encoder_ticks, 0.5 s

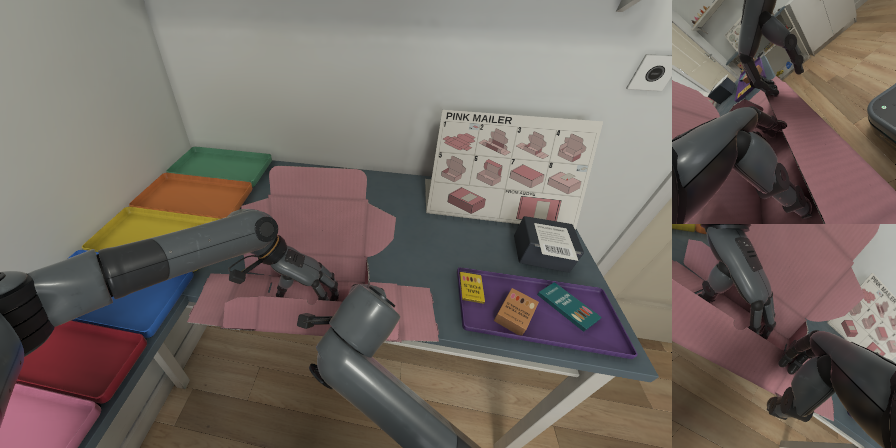R joints 18 12 -53 110 -11 -91 60, 479 21 834, 0 0 -100, 100 -4 0, 47, tips 17 15 123, 26 79 124, 6 78 125, -15 79 121. L joints 46 56 -59 93 102 -55 -58, 550 146 796, 2 -2 -100, -3 100 -2, 96, tips 17 13 122, 29 -105 124, 6 -109 124, -18 -107 121. Torso joints 639. Base. Head 9 41. Camera 131 13 1402, 74 11 -66, 15 -99 0
2249,2186,1440,3297,1919,1007,2735,47,17,15,123,26,79,124,6,78,125,-15,79,121,2575,2688,1381,3109,3207,1422,1387,96,17,13,122,29,-105,124,6,-109,124,-18,-107,121,639,0,0,2048,2146,2518

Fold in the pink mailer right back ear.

2236,2196,1424,3325,1890,1005,2743,48,17,15,123,27,78,124,6,80,125,-15,79,121,2581,2675,1367,3097,3192,1417,1397,96,16,11,122,29,-107,123,6,-110,125,-18,-107,121,638,0,0,2048,2147,2518
